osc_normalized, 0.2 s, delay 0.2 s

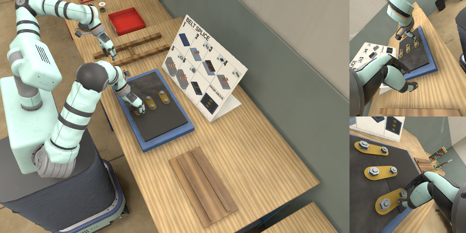R 443 -33 908, -1 0 -100, 47 -88 0, 17, tips 13 19 104, 13 61 105, 6 36 62. L 426 247 1000, 0 -1 -100, -43 90 -1, 17, tips 13 -19 104, 13 -61 105, 6 -36 62. Base. Camera 287 -716 1887, 25 50 -83, 90 -44 0

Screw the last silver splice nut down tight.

[-0.003, 0.000, 0.078, -0.001, 0.002, 0.084, 0.58, 0.000, 0.000, 0.000, 0.000, 0.000, 0.000, 0.000, 0.000, 0.000, 0.000, 0.000, 0.000, 0.000, 0.000, 0.000, 0.57, 0.000, 0.000, 0.000, 0.000, 0.000, 0.000, 0.000, 0.000, 0.000, 0.000, 0.000, 0.000]
